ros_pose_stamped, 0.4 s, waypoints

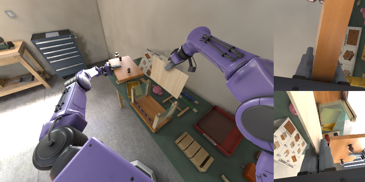R 635 117 437, 21 44 -87, -90 45 1, 8. L 657 520 296, 73 -68 0, 0 0 -100, 27. Base. Camera 122 42 748, 59 34 -73, 50 -87 0
right_pose: {position: {x: 0.6352, y: 0.1175, z: 0.4369}, orientation: {x: -0.509, y: 0.822, z: 0.137, w: 0.215}}
right_gripper: {position: 0.0081}
left_pose: {position: {x: 0.6572, y: 0.5197, z: 0.2964}, orientation: {x: -0.283, y: 0.647, z: -0.649, w: 0.282}}
left_gripper: {position: 0.0266}
base: {forward: 0.0000, left: 0.0000, turn_left: 0.000}

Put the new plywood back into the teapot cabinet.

right_pose: {position: {x: 0.6352, y: 0.1205, z: 0.3945}, orientation: {x: -0.516, y: 0.817, z: 0.138, w: 0.217}}
right_gripper: {position: 0.0000}
left_pose: {position: {x: 0.6554, y: 0.5175, z: 0.3000}, orientation: {x: -0.280, y: 0.643, z: -0.653, w: 0.285}}
left_gripper: {position: 0.0000}
